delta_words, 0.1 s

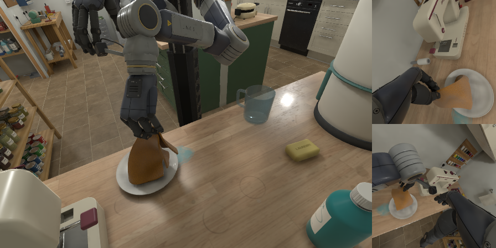R -208 121 495, 0 100 0, -33 0 -94, 96, tips 15 -12 123, 21 106 124, 4 106 125, -13 107 122, -28 104 102. L -127 292 331, 9 99 14, 27 -16 95, 1, tips 16 -37 126, 22 -52 126, 8 -53 127, -11 -43 119, -28 -49 109. Camera 487, -7 65 76, 99 10 0

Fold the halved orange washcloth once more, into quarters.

R right 0 tipaway 0 L right 33 up 29 near 3 tipnear 3 ccw 5 close 1t505455474i497523488m496516492r500500500l500500500
